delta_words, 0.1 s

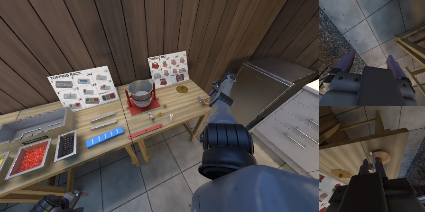R 462 645 703, -33 94 0, 34 12 -93, 22. L -409 734 -22, 0 100 0, 28 0 96, 94. Base. Head -74 48. Camera 1500, 0 74 67, 100 0 0

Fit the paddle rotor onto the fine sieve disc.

R right 2 down 10 away 2 tipaway 0 L right 0 B500500500 E501500
